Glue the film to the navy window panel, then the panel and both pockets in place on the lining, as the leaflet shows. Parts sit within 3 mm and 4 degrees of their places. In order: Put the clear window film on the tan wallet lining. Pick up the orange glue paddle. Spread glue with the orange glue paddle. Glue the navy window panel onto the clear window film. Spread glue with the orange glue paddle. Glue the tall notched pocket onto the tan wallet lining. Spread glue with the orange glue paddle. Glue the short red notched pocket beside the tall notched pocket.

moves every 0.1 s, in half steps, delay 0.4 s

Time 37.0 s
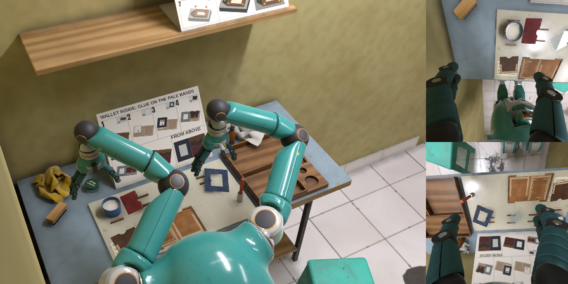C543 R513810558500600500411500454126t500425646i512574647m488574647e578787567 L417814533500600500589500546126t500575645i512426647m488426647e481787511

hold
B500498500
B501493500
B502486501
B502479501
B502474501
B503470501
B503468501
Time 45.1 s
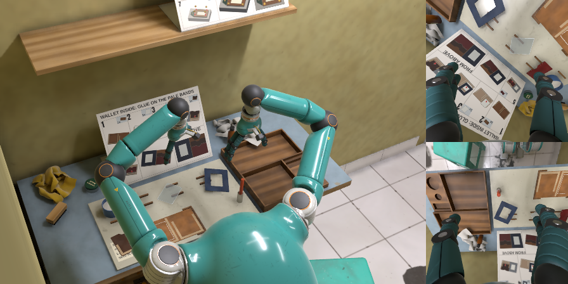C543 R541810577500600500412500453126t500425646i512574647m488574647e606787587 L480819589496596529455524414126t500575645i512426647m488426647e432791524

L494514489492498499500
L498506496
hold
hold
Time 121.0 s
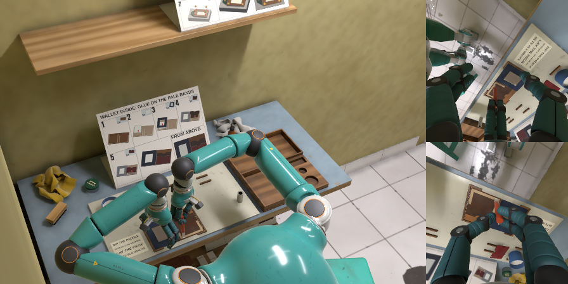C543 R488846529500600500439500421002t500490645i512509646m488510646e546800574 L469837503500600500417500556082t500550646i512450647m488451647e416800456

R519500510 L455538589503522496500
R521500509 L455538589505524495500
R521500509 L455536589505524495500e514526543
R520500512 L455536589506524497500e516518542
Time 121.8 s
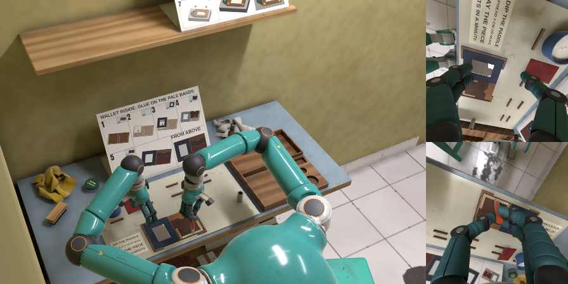C543 R496847534500600500439500421002t500490645i512509646m488510646e554801579 L451852539508600502437504577083t500551646i512450647m488451647e418810469

R519498510 L470524562506512499500
R513490504 L478516545504508499500
R504482499 L484512532502504500500
R500470500 L492506517
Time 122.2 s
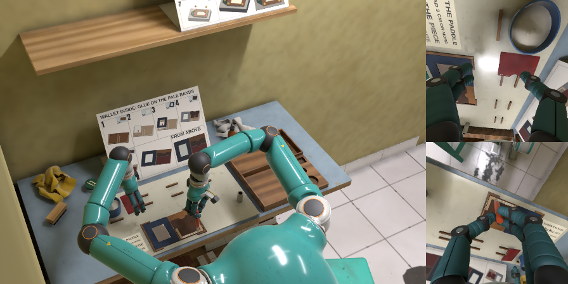C543 R501846536500600500439500421002t500490645i512509646m488510646e559801581 L441860557512599503450503586083t500551646i512450647m488451647e424815481

R498464500
R500474500
hold
hold
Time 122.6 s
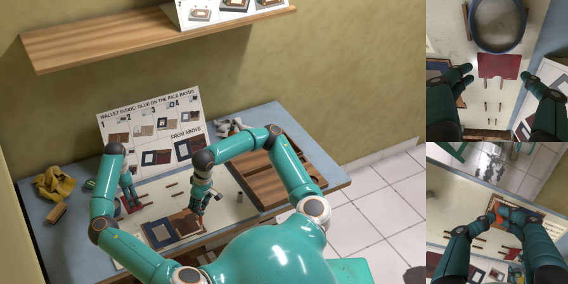C543 R503844537500600500439500421002t500490645i512509646m488510646e561800582 L436863566513599504454502589083t500551646i512450647m488451647e430816490

hold
L502514502
L504528501
L504532501
L504528501
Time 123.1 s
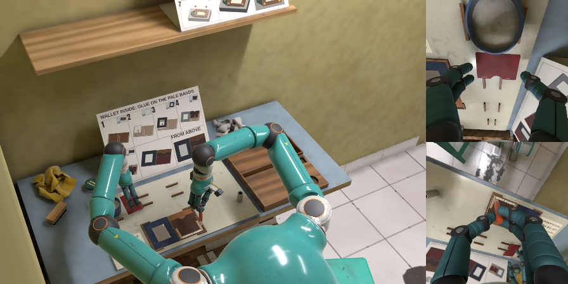C543 R503839537500600500439500421002t500490645i512509646m488510646e561798581 L436863567513599505454502589083t500551646i512450647m488451647e430816490

L504522501
L502514502
hold
L500504500
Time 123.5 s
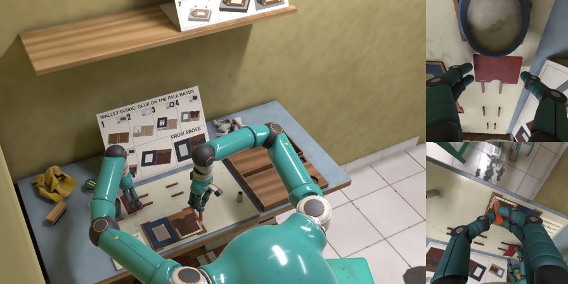C543 R503839537500600500439500421002t500490645i512509646m488510646e561798581 L437868567512599505454502589083t500551646i512450647m488451647e430819490

hold
hold
R509498511500502500500 Li500505500m500508500
R523496523500506500500 Lm500509500
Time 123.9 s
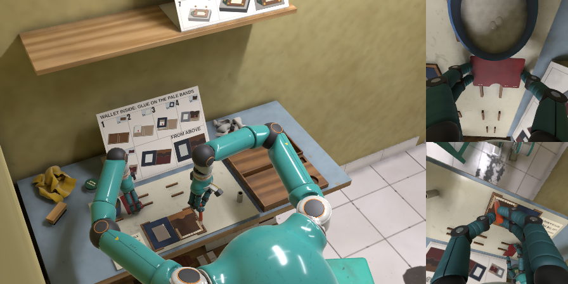C543 R503839537500600500439500421002t500490645i512509646m488510646e561798581 L437871567512599505454501589083t500551646i512450647m488450647e430820490

R539492539500510500500e552494515 Lm500504500
R553488554500516500500e583476516 Li500505500m500505500
R569484568500524500500e604468513 Li500505500m500505500e500498498
R581482578500530500500e616478507 Li500505500
R586482586500534498500 Li500505500m500505500
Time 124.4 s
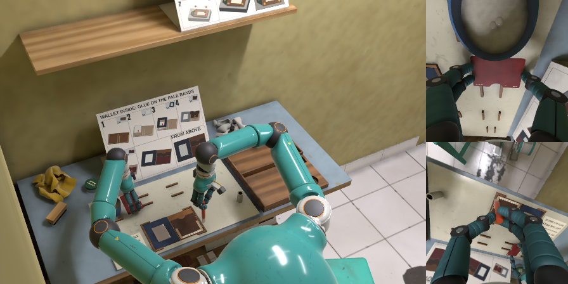C543 R505839540500600500437500422002t500490645i512509646m488510646e564798582 L437871567513599505454501589082t500551646i512452647m488452647e430820490

R585486584500534498500 Lt500497500i500502500m500501500
R574490571500528498500 L500504500t500492500i500504500m500504500
R560492557500520500500 L500502500t500488500i500507500m500507500
R542496543500512500500 L500498500t500488500i500508500m500508500
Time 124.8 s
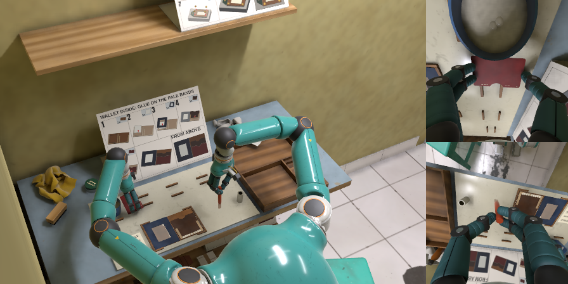C543 R522835556499600500423499436002t500490645i512509646m488510646e586793585 L437871567513599505454502589079t500552646i512455647m488455646e430819490

R528498529502506498500 L500496500
R514498514502504498500 L500494500
R505498505 L500490500
L500484500
